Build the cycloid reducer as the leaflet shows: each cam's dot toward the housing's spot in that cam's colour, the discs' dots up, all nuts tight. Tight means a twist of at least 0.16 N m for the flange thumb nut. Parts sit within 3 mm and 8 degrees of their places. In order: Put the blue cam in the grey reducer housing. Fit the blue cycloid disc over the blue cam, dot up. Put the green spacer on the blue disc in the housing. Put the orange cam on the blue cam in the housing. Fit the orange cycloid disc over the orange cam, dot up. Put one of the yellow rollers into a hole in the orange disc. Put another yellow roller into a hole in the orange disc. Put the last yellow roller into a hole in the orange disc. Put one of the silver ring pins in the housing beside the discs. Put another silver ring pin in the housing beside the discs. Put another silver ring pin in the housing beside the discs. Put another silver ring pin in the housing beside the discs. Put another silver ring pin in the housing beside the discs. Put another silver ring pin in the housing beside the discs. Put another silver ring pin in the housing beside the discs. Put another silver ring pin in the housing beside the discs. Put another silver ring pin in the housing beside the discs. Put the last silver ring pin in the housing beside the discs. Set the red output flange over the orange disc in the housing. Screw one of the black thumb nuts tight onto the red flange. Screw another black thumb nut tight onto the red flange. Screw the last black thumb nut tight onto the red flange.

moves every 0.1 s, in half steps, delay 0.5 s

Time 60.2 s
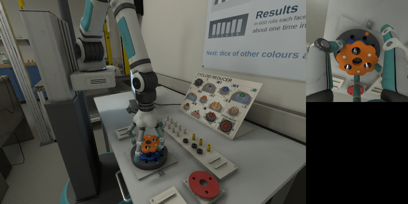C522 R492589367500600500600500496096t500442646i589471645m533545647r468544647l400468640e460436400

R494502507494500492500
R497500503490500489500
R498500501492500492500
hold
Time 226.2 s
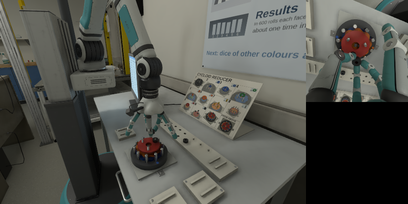C522 R494579371500600500506500600019t500483646i592470644m510514646r489515646l406470643e457429407

R499504502498496499500
hold
hold
R498504499
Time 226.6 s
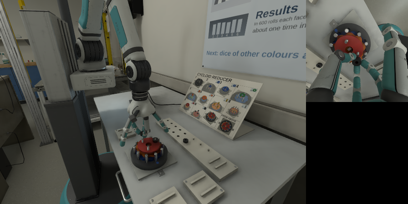C522 R486581370500600500454500589019t500483646i592470644m510514646r489515646l406470643e453428405

R498510499
R498514499
R498514499
hold
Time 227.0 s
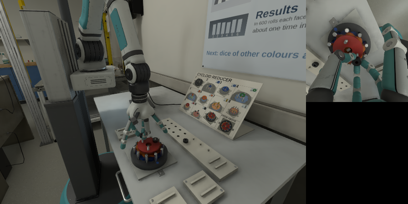C522 R486582370500600500451500587019t500483646i592470644m510514646r489515646l406470643e454429404

hold
R499498502
hold
hold
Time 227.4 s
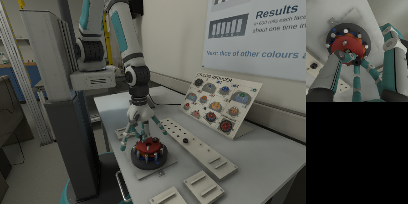C522 R486585370500600500451500587019t500483646i592470644m510514646r489515646l406470643e455431403

hold
R500504500t500519488m488486490r511485489l500500499
R500510500500504500500t500520487m488485489r512484488
R498506501500528500500t500521487l501500500
R500500500500558500500l504501502
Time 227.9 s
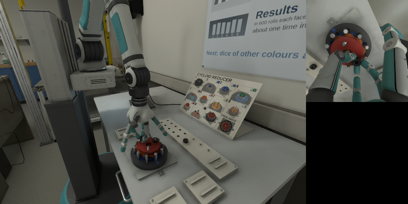C522 R486586370500600500451500587019t500483646i592470644m510514646r489515646l406470643e455431402

R500500500500582500500
R498500499500596500500
R498500499500602500500t500519488m486485489r510483489
R498500499500604500500
R498500499500606500500
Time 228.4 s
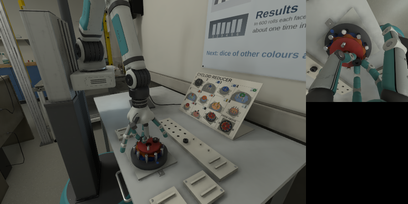C522 R486587370500600500459500591019t500484645i592470644m510514646r489515646l406470643e456432402

R500500500500606500500
R500500500500604500500
R498500499498604499500
R498500499498604499500
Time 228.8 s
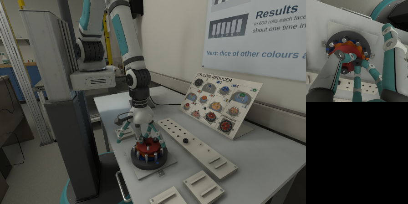C522 R486587370500600500527500596019t500484645i592470644m511514646r490515645l410471645e456432401

R500500500500604500500m485485488r509482489l501500500
R498500499500604500500
R498500499500604500500
R498500499501604498500
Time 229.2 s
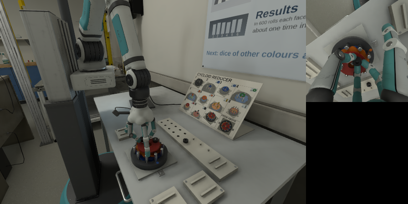C522 R486587370500600501588500547019t500484645i592470644m511514646r490515645l410471645e456432401

R499500498500604500500
R499500498500604500500
R498500499500604500500
R498500499500604500500
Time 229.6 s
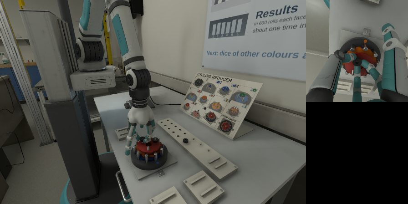C522 R486587370500600500592500460019t500484645i592470644m511514646r490515645l411471645e456432402

R498500499500604500500
R498500499500604500500
R496500499500606500500
R496500499500606500500
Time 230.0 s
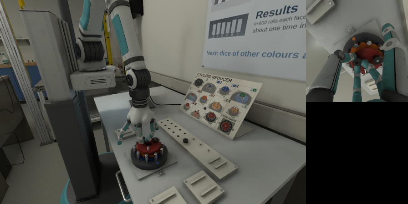C522 R486587370500600500535500406018t500483646i592470644m511514646r490514645l411471645e456432401

R498500501500604500500
R498500501500604500500
R498500501500604500500
R498500501500604500500
